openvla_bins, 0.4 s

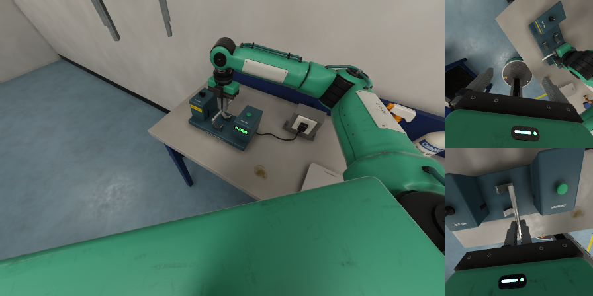R 4 -172 629, 0 57 82, 84 45 -31, 9. L -187 -273 347, 0 56 83, 98 -18 12, 110. Camera 609, 0 -56 -83

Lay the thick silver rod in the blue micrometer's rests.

124 133 186 128 129 127 1 128 128 128 128 128 128 255
